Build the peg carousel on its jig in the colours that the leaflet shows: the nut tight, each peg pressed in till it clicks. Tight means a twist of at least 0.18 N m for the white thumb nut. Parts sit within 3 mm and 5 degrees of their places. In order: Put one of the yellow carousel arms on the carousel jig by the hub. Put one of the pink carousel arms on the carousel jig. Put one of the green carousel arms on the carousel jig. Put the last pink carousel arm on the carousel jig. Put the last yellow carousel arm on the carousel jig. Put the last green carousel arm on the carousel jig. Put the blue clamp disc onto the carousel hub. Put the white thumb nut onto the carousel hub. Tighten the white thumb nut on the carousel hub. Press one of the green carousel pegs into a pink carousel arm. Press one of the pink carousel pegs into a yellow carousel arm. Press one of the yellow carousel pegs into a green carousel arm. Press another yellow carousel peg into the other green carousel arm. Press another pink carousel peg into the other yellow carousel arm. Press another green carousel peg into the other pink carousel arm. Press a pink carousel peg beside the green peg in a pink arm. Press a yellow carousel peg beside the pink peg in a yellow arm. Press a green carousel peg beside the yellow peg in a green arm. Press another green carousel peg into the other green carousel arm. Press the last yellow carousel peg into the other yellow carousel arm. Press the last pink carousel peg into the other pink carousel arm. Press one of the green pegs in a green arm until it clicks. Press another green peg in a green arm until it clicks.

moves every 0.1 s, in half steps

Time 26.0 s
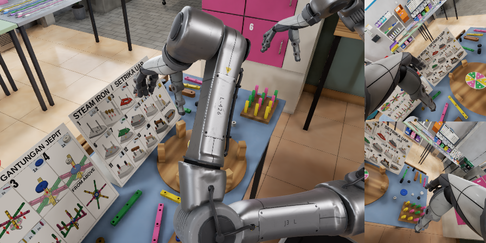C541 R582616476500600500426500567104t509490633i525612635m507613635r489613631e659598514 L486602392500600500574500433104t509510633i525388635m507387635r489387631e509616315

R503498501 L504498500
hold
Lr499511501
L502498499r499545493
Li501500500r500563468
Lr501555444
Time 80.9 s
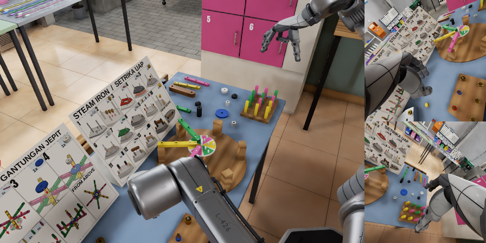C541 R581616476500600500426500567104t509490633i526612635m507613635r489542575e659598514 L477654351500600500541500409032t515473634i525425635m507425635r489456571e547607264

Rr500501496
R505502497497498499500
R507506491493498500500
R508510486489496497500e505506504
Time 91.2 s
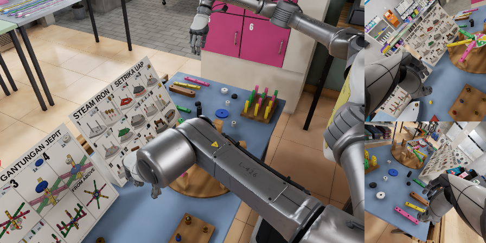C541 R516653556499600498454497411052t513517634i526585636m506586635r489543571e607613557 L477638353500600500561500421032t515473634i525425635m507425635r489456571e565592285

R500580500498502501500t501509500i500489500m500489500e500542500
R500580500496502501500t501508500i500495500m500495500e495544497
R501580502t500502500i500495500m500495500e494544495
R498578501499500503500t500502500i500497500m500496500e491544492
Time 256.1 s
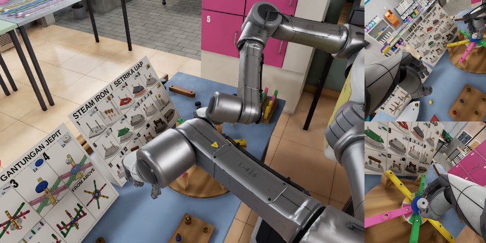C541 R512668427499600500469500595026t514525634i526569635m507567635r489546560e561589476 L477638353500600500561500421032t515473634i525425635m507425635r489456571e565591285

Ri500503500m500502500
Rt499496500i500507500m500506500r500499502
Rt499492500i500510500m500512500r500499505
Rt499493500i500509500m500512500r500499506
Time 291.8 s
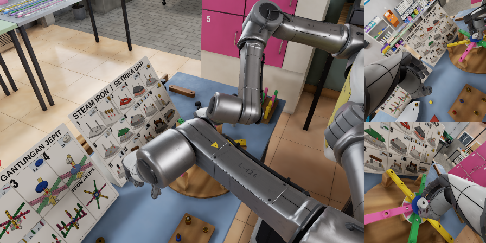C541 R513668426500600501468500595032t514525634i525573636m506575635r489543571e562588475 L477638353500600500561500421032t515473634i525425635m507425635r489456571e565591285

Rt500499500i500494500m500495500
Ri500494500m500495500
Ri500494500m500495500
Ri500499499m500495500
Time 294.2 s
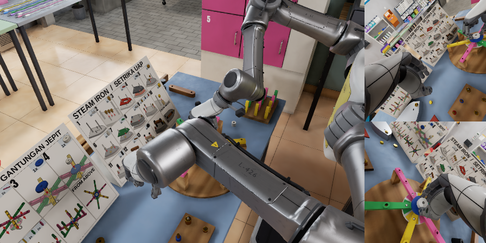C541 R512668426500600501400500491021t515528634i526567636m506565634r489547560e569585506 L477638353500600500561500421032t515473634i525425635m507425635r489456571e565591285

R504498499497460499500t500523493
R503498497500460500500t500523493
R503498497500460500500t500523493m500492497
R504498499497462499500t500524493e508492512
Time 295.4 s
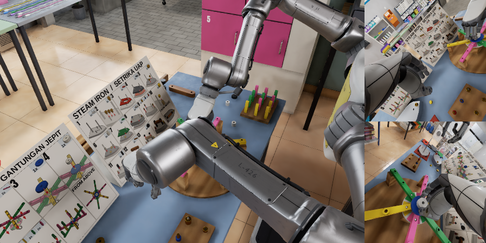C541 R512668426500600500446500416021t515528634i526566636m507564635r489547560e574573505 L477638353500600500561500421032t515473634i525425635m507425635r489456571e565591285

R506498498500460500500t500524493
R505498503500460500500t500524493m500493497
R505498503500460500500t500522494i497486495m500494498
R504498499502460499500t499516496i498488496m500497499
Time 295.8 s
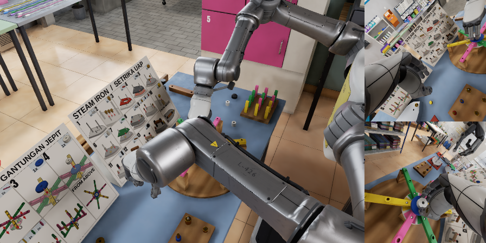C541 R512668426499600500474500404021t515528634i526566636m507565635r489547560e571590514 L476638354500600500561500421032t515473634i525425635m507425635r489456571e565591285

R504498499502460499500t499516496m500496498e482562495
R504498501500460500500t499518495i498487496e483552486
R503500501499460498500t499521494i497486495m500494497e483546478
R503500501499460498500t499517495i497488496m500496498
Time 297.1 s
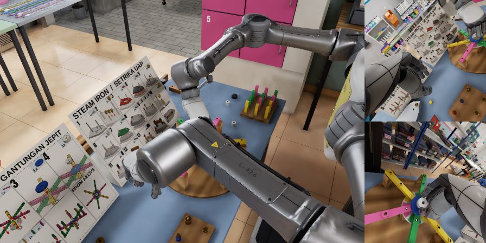C541 R512668426500600500536500407023t515527634i526567636m506565635r489547560e564608506 L477638353500600500561500421032t515473634i525425635m507425635r489456571e565591285

Rt500504499i499497499m500499500
Rt500499500i500501500m500501500
hold
Rt500499500i500501500m500501500
Rt500499500m500501500
Rt500497500i500503500m500503500
Rt499494500i499508499m500509500r500499503
Rt499492500i499513499m500513500r500497506
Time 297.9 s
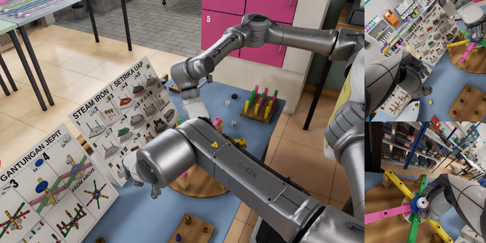C541 R512668426500600500536500407034t514522634i526574636m506572635r489546562e564608506 L477638353500600500561500421032t515473634i525425635m507425635r489456571e565591285

Rt498490500i500513499m500514500r500497507
Rt498489500i500512500m500513500r500498507
Rm500509500r500499505
Rt499496500
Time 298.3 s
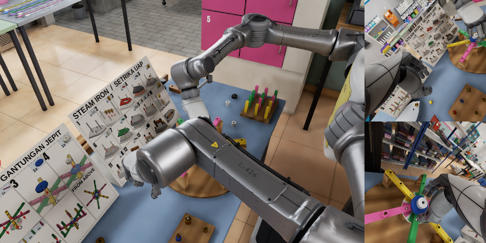C541 R512668426500600500536500407060t512511634i525588635m506587635r489543570e564608506 L477638353500600500561500421032t515473634i525425635m507425635r489456571e565591285

Rt500501500r500500502
hold
Rt500502500
hold
Rt500501500
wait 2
R503494501
R503490501
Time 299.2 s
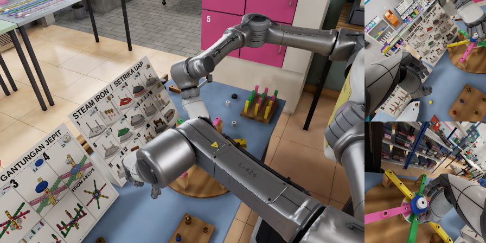C541 R512668426500600500536500407059t512513634i525588636m506588635r489543571e564608506 L477638353500600500561500421032t515473634i525425635m507425635r489456571e565591285

R504482501
R511476501
R523474499500502500500e504480507
R535476499500504500500e510476518
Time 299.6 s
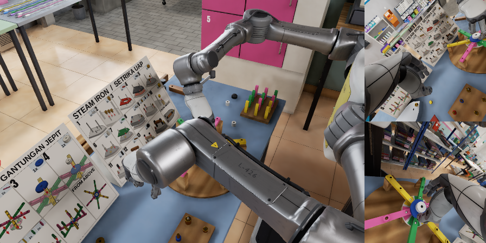C541 R515663426500600500535500406059t512513634i525588636m506588635r489543571e565605507 L477638353500600500561500421032t515473634i525425635m507425635r489456571e565591285

R546484500500510500500e517478533
R556494499499516498500e521478540
R560498498499520498500
R560500496500520500500
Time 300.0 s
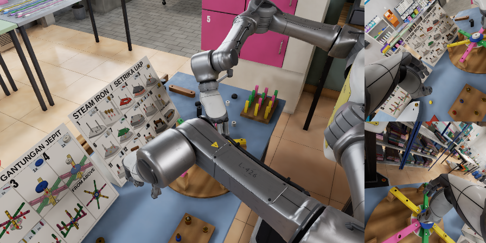C541 R527662425500600501523501403059t512513634i525588636m506588635r489543571e570598516 L477638353500600500561500421032t515473634i525425635m507425635r489456571e565591285

R560500496498520501500
R560502498498522501500e523462526
R556510499500520500500e520462517
R548522499500514500500e512478511
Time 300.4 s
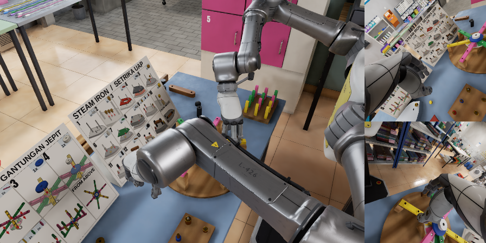C541 R539664424500600501507501400059t512513634i525588636m506588635r489543571e575589521 L477638353500600500561500421032t515473634i525425635m507425635r489456571e565591285

R529534499497508499500e501500504
R515538500e495514497
R506536500500500500500e492522494
R502526499e492520494
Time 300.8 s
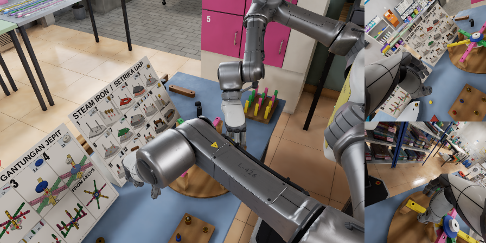C541 R541672424500600500505500400059t512513634i525588636m506588635r489543571e575590522 L476638353500600500561500421032t515473634i525425635m507425635r489456571e565591285

R502516499e492514496
R504510501e495510497
Re497506499
hold
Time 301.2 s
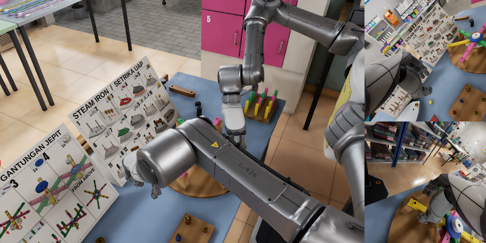C541 R541674424500600500505500400059t512513634i525588636m506588635r489543571e574592521 L477638353500600500561500421032t515473634i525425635m507425635r489456571e565591285

hold
R502498499
R501498497
R503498495
R505498494
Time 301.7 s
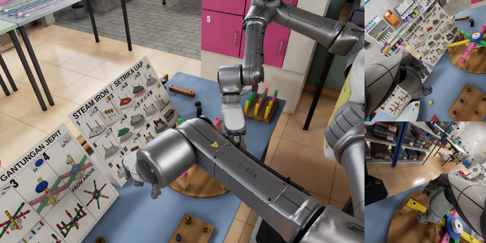C541 R541674423500600500505500400059t512513634i525588636m506588635r489543571e574592521 L477638353500600500561500421032t515473634i525425635m507425635r489456571e565591285

R505498496
R505498496
R503498495
hold
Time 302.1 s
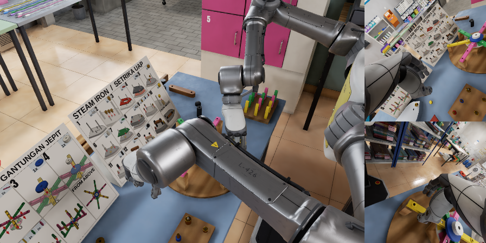C541 R542674422500600500505500400059t512513634i525588636m506588635r489543571e573592520 L477638353500600500561500421032t515473634i525425635m507425635r489456571e565591285

hold
hold
R503496503
R504492505
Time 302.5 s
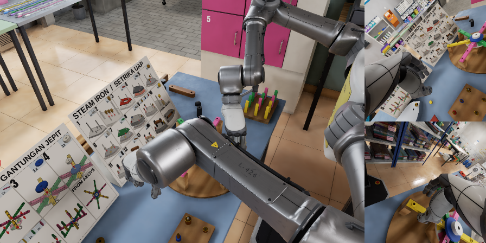C541 R541673423500600500505500400059t512513634i525588636m506588635r489543571e574592520 L477638353500600500561500421032t515473634i525425635m507425635r489456571e565591285

R504486505
R503478503
R499474509
R493474517500498500500
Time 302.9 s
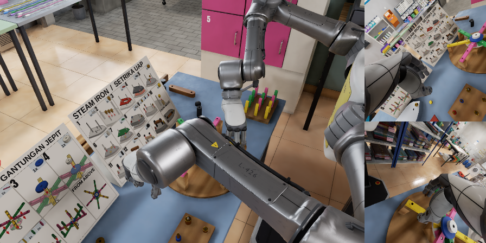C541 R541669424500600500505500400059t512513634i525588636m506588635r489543571e575590522 L477638353500600500561500421032t515473634i525425635m507425635r489456571e565591285

R484482528500494500500
R476492537500488500500e503526516
R471498541500484500500e500534513
R471500541500482500500e497538509
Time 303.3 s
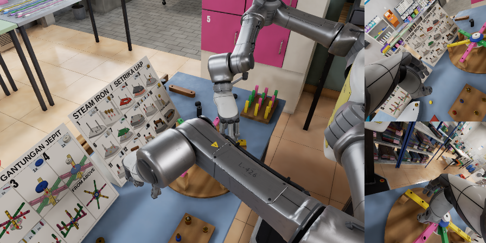C541 R535668432500600500515500401059t512513634i525588636m506588635r489543571e576595526 L477638353500600500561500421032t515473634i525425635m507425635r489456571e565591285

R473498542500480500500e495536506
R476498543502480499500e497530503
R475498541502484499500e496526499
R473500540500486500500e495520497
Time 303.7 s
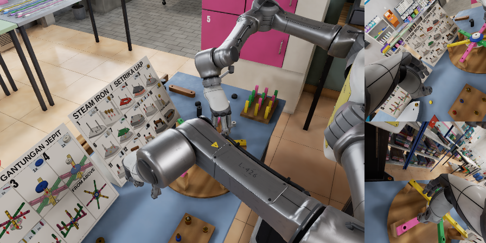C541 R529667441500600500529500404059t512513634i525588636m506588635r489543571e576602528 L477638353500600500561500421032t515473634i525425635m507425635r489456571e565591285

R477510533
R486520523502498499500
R493524513
R497522505
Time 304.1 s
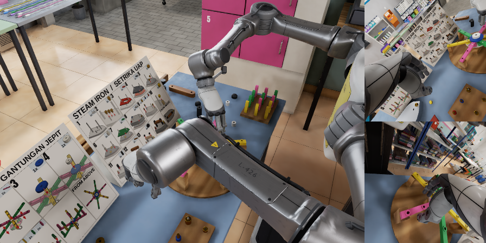C541 R525672446500600500531500405059t512513634i525588636m506588635r489543571e576606528 L477638353500600500561500421032t515473634i525425635m507425635r489456571e565591285

R503516501
R504510499
hold
R503500501
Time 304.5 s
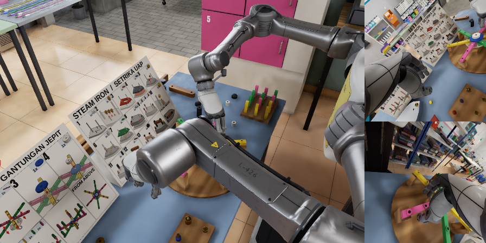C541 R525674445500600500531500405059t512513634i525588636m506588635r489543571e575607527 L477638353500600500561500421032t515473634i525425635m507425635r489456571e565591285

hold
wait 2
R506496500
R508496498
hold
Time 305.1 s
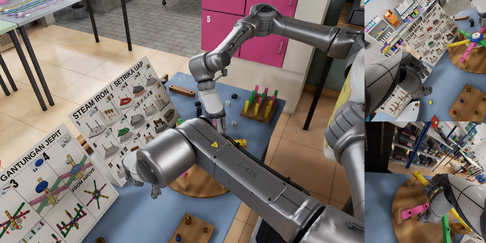C541 R526674445500600500531500405059t512513634i525588636m506588635r489543571e575607528 L477638353500600500561500421032t515473634i525425635m507425635r489456571e565591285

R504498499
hold
R504498501
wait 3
R500496500t501504500i500497500m500497500
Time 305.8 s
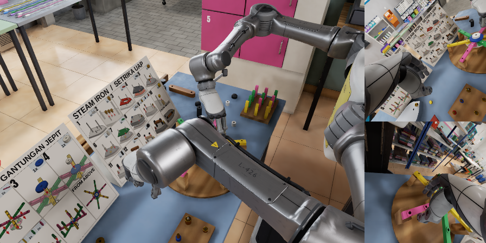C541 R526674445500600500531500405059t512513634i525588636m506588635r489543571e576607528 L477638353500600500561500421032t515473634i525425635m507425635r489456571e565591285

R498492501t500506500
R499484503t501520497i499490499m500491498r500501497
R501476502t500501500i500498500m500498500r499500500
R503466501r500500501
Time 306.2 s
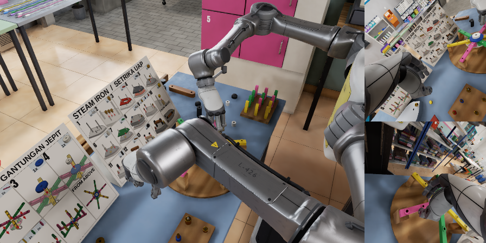C541 R525670445500600500531500405042t514523633i525582635m506582634r489544570e576606528 L477638353500600500561500421032t515473634i525425635m507425635r489456571e565591285

R502458499e498476492
R497456490500498500500e493474485
R490460482e486482475
R482476470e478492465
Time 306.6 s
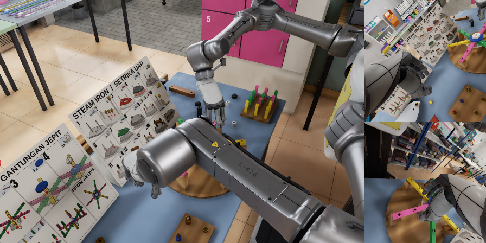C541 R523661442500600500532500405051t513517634i525584635m506584635r489543572e575600525 L477638353500600500561500421032t515473634i525425635m507425635r489456571e565591285

R475492462
R474496458
R474500458
R475500460
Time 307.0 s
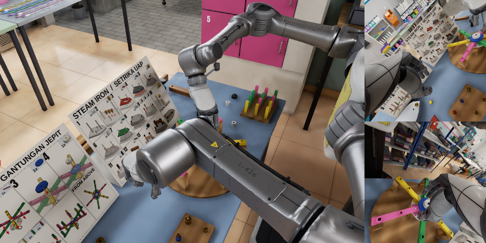C541 R517661433501600500532500405051t513517634i525584635m506584635r489543572e569602516 L477638353500600500561500421032t515473634i525425635m507425635r489456571e565590285

R477502461499498503500e478506450
R481512466
R486522475
R492524488
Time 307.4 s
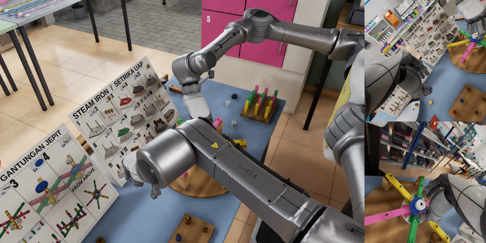C541 R512665426500600500533500405051t513517634i525584635m506584635r489543572e565604507 L477638353500600500561500421032t515473634i525425635m507425635r489456571e565592285

R499524498
R504516501
R504506501
hold
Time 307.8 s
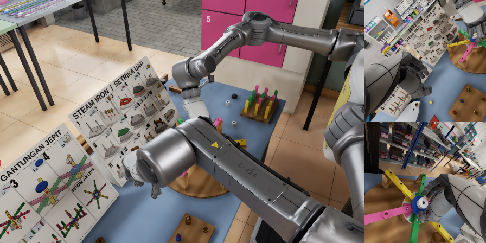C541 R512668426500600500533500405051t513517634i525584635m506584635r489543572e565607507 L477638353500600500561500421032t515473634i525425635m507425635r489456571e565592285

R503500501
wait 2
Rt500502500i500498500m500499500
Rt501505500i500495500m500495500
hold
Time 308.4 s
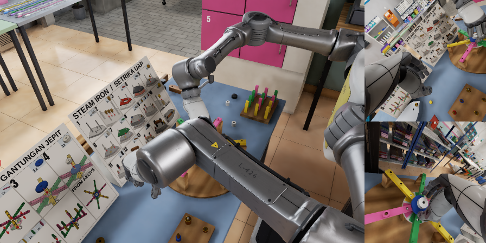C541 R512668426500600500533500405047t513519634i525582636m506583635r489543572e565607507 L477638353500600500561500421032t515473634i525425635m507425635r489456571e565592285

Rt501504500i500495500m500495500
Rt501504500i500495500m500495500
Ri500495500m500495500
Rt501503500i500495500m500495500
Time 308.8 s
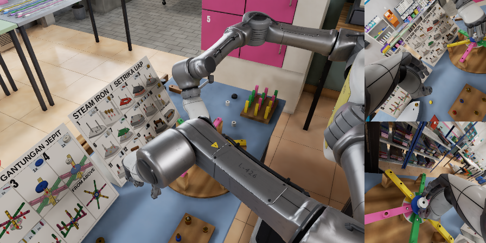C541 R512668426500600500533500405035t514524634i525576636m506576635r489543572e565607507 L477638353500600500561500421032t515473634i525425635m507425635r489456571e565592285

Rt501504500i500495500m500495500
Ri500495500m500495500
Rt501504500i500495500m500495500
Rt501504500i500495500m500495500
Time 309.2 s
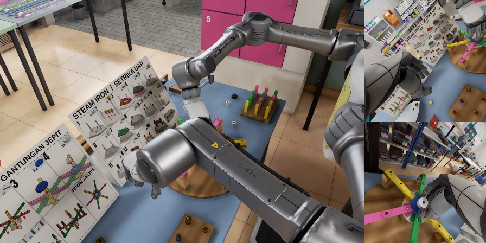C541 R512668426500600500533500405026t515527634i525570636m506570635r489543572e565607507 L477638353500600500561500421032t515473634i525425635m507425635r489456571e565592285

Rt500499500i500499500m500495500
Rm500495500
R504496501t501506499i500495499m500498499r500500499
Rt502517496i499491497m500494497r500500497
Rt502521495i499489497m500493496
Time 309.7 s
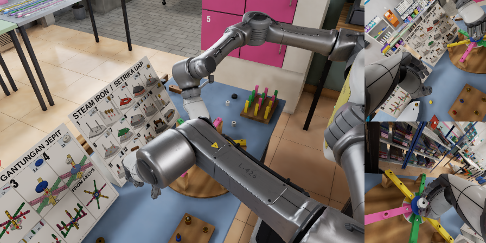C541 R512668426500600500533500405023t515528634i526568636m506566635r489544571e565607507 L477638353500600500561500421032t515473634i525425635m507425635r489456571e565592285

Rt502519495r500500497
Rt501518495m500492496r500500497
Rt501518495i498489497r500500497
Rt501518495r500500497
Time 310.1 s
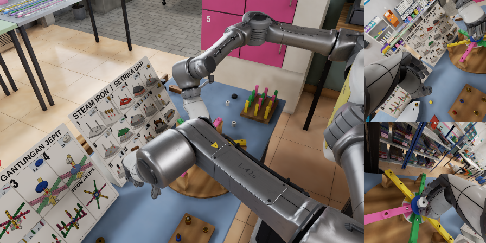C541 R512668426500600500533500405022t515529634i526568636m507566635r489544566e565607507 L477638353500600500561500421032t515473634i525425635m507425635r489456571e565592285

R504496501t501518495m499492497r500500497
Rt501519495r500501497
Rt501519495r500501497
Rt501519495
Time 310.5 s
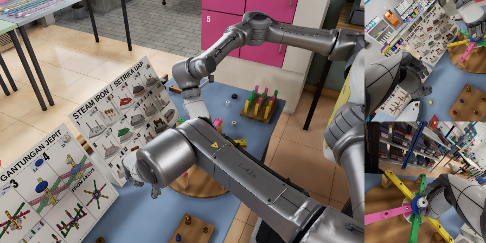C541 R512668426500600500533500405022t515529634i526568636m506566635r489544563e565606507 L477638353500600500561500421032t515473634i525425635m507425635r489456571e565592285

Rt502519495r500501498
Rt502520494i498488496
R503498501t502521494r500501499
R503500501t502521494m500492496r499501499
R504500501500504500500t502521494m500491496
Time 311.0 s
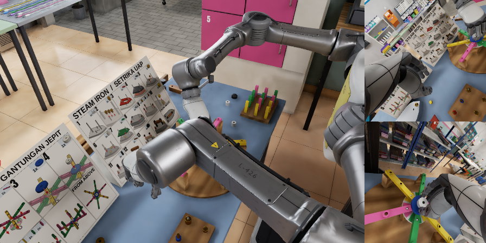C541 R512668426500600500532500405021t515529634i526567636m506566635r489546560e565607507 L477638353500600500561500421032t515473634i525425635m507425635r489456571e565592285

R504498501500512500500t502522493i498487495
R503498501500518500500t502524493
R503498501500522500500t502526492i497486495m500490496e506482511
R503498501500524500500t502526492
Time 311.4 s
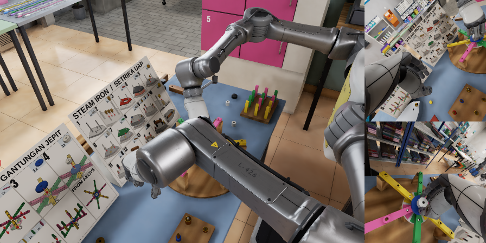C541 R512668426500600500518500402021t515529634i526567635m507566635r488546560e566604509 L477638353500600500561500421032t515473634i525425635m507425635r489456571e565591285

R504498501500526500500t502526492
R504498499500526500500t502526491
R504498499501524502500t502526491
R504498501501524502500t502526491
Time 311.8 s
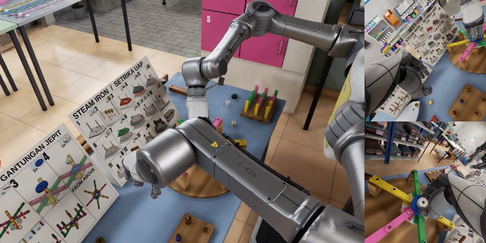C541 R512668426500600501499501400021t515529634i526568635m507566635r488546560e568599512 L477638353500600500561500421032t515473634i525425635m507425635r489456571e565590285

R504498501498526501500t502526492
R504498501498526501500t502526492e509468501
R504498499500524500500t502526492
R504498499500524500500t502526491
